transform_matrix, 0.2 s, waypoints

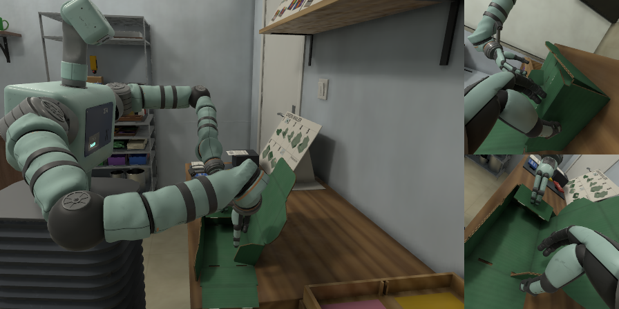R 510 -225 894, -8 4 -100, 20 98 2, 52, tips 13 7 105, 18 72 105, 4 72 105. L 463 -16 869, 33 -22 -92, -7 96 -25, 43, tips 13 -11 105, 18 -67 105, 4 -67 105. Camera 490 -896 1276, 0 96 -27, 100 1 2
right matrix: -0.976 0.204 -0.081 0.510 0.202 0.979 0.041 -0.225 0.087 0.023 -0.996 0.894; gripper: 0.052; thumb: 0.013 0.007 0.105; index: 0.018 0.072 0.105; middle: 0.004 0.072 0.105
left matrix: -0.942 -0.066 0.330 0.463 -0.144 0.965 -0.220 -0.016 -0.303 -0.255 -0.918 0.869; gripper: 0.043; thumb: 0.013 -0.011 0.105; index: 0.018 -0.067 0.105; middle: 0.004 -0.067 0.105

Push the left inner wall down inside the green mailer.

right matrix: -0.997 0.082 -0.001 0.516 0.082 0.997 0.012 -0.226 0.002 0.012 -1.000 0.892; gripper: 0.053; thumb: 0.013 0.006 0.105; middle: 0.004 0.071 0.105
left matrix: -0.943 -0.067 0.326 0.463 -0.140 0.968 -0.208 -0.016 -0.302 -0.242 -0.922 0.863; gripper: 0.039; thumb: 0.013 -0.012 0.105; index: 0.019 -0.060 0.105
